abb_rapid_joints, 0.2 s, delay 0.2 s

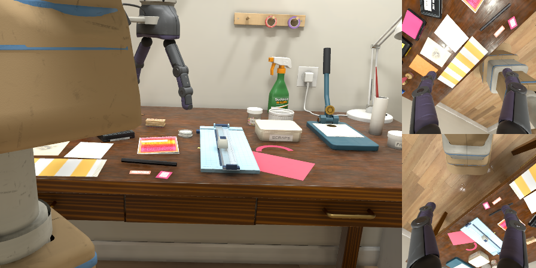R joints 107 -13 -91 94 -84 15 108, 283 20 215, 0 0 -100, 0 100 0, 126, tips 0 -74 146, 0 74 147. L joints 118 54 -103 141 -84 17 -94, 270 308 224, 0 0 -100, 0 -100 0, 126, tips 0 75 146, 0 -74 147. Torso joints 505. Camera -125 -477 336, 69 66 -29, 70 -72 3
T_ROB_R: MoveAbsJ [107.0,-13.4,-91.5,93.6,-83.8,15.0,107.7], vmax, fine, tool0;
T_ROB_R: g_MoveTo 126.1;
T_ROB_R: Set_thumb [0.0,-74.4,146.1];
T_ROB_R: Set_index [0.0,73.6,146.8];
T_ROB_L: MoveAbsJ [118.2,53.9,-102.6,141.1,-83.6,17.2,-93.6], vmax, fine, tool0;
T_ROB_L: g_MoveTo 126.1;
T_ROB_L: Set_thumb [0.0,74.6,146.0];
T_ROB_L: Set_index [0.0,-74.0,146.6];
Set_torso [505.0];

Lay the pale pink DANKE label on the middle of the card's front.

T_ROB_R: MoveAbsJ [107.0,-13.4,-91.5,93.6,-83.8,15.0,107.6], vmax, fine, tool0;
T_ROB_L: MoveAbsJ [115.4,46.4,-110.2,136.5,-76.4,9.9,-100.4], vmax, fine, tool0;
T_ROB_L: g_MoveTo 105.6;
T_ROB_L: Set_thumb [0.0,60.5,146.4];
T_ROB_L: Set_index [0.0,-59.9,147.0];
